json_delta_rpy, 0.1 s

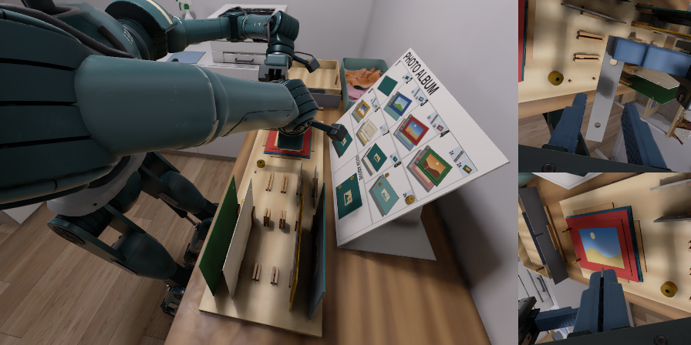R 457 82 988, 0 71 -71, 0 -71 -71, 2. L 402 114 1008, 1 -71 -71, 1 -71 71, 36. Base. Camera 476 -388 1316, -15 69 -71, 98 20 -2

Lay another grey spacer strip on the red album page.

{"right": {"grip": 0.00}, "left": {"position": {"x": -0.1, "y": -5.7, "z": -4.8}}}
